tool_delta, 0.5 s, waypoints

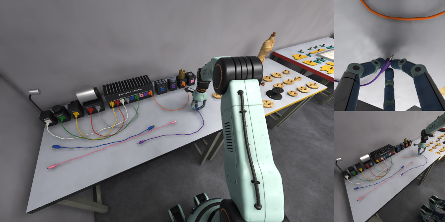R 203 642 607, 0 100 0, 86 0 51, 12, tips 0 -18 148, 10 6 147, -10 6 148. Base. Camera 681, 0 75 67, 100 0 0

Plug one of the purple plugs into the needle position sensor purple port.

R540466503500500480488t500506498i500497500m500497499
